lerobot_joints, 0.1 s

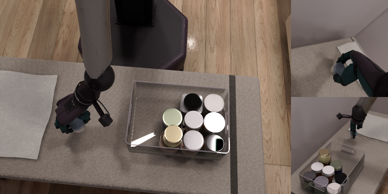R joints 2 54 1 100 97 -32 -46, 568 -98 559, 0 0 -100, 50 -87 0, 37, tips 15 20 124, 24 71 125, 6 72 126, -10 43 56, -22 42 51. Torso joints 463. Camera 822 147 1432, -38 -5 -92, -10 100 -1
{"j1.pos": 1.9, "j2.pos": 54.4, "j3.pos": 1.3, "j4.pos": 99.6, "j5.pos": 97.4, "j6.pos": -32.4, "j7.pos": -46.1, "grip.pos": 39, "thumb_x.pos": 14.8, "thumb_y.pos": 19.5, "thumb_z.pos": 124.3, "index_x.pos": 24.0, "index_y.pos": 71.2, "index_z.pos": 125.4, "middle_x.pos": 6.1, "middle_y.pos": 72.1, "middle_z.pos": 125.5, "ring_x.pos": -9.9, "ring_y.pos": 43.3, "ring_z.pos": 55.6, "little_x.pos": -21.7, "little_y.pos": 41.5, "little_z.pos": 50.7, "t1.pos": 462.5}

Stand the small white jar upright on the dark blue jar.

{"j1.pos": 2.6, "j2.pos": 49.7, "j3.pos": 3.4, "j4.pos": 101.4, "j5.pos": 101.6, "j6.pos": -34.7, "j7.pos": -51.1, "grip.pos": 23, "thumb_x.pos": 15.8, "thumb_y.pos": 37.3, "thumb_z.pos": 120.4, "index_x.pos": 22.5, "index_y.pos": 63.3, "index_z.pos": 123.4, "middle_x.pos": 6.0, "middle_y.pos": 63.1, "middle_z.pos": 122.5, "ring_x.pos": -10.0, "ring_y.pos": 43.6, "ring_z.pos": 55.4, "little_x.pos": -21.4, "little_y.pos": 41.5, "little_z.pos": 50.7, "t1.pos": 462.6}
